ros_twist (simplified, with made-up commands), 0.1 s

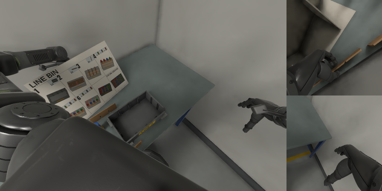R 422 -247 1031, 0 0 -100, 99 16 0, 96, tips 15 -12 123, 21 106 124, 4 106 125, -13 107 122, -28 104 102. L 312 666 897, 37 44 -82, 32 76 56, 24, tips 15 -27 124, 23 -66 125, 6 -66 125, -10 -40 66, -21 -39 60. Base. Head 28 56. Camera 53 35 1475, 49 26 -83, 47 -88 0

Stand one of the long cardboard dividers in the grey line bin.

right_twist: {linear: {x: 0.000, y: 0.000, z: 0.000}, angular: {x: 0.00, y: 0.00, z: 0.00}}
right_gripper: {position: 0.096}
right_thumb: {thumb_x: 0.000, thumb_y: 0.000, thumb_z: 0.000}
right_index: {index_x: 0.000, index_y: 0.000, index_z: 0.000}
right_middle: {middle_x: 0.000, middle_y: 0.000, middle_z: 0.000}
right_ring: {ring_x: 0.000, ring_y: 0.000, ring_z: 0.000}
right_little: {little_x: 0.000, little_y: 0.000, little_z: 0.000}
left_twist: {linear: {x: 0.000, y: 0.000, z: 0.000}, angular: {x: 0.00, y: 0.00, z: 0.00}}
left_gripper: {position: 0.016}
left_thumb: {thumb_x: 0.000, thumb_y: -0.026, thumb_z: 0.000}
left_index: {index_x: 0.000, index_y: 0.015, index_z: 0.000}
left_middle: {middle_x: 0.000, middle_y: 0.021, middle_z: 0.000}
left_ring: {ring_x: 0.000, ring_y: 0.000, ring_z: 0.000}
left_little: {little_x: 0.000, little_y: 0.000, little_z: 0.000}
cmd_vel: {linear: {x: 0.000, y: 0.000}, angular: {z: 0.00}}
head: {pan: 0.00, tilt: 0.00}
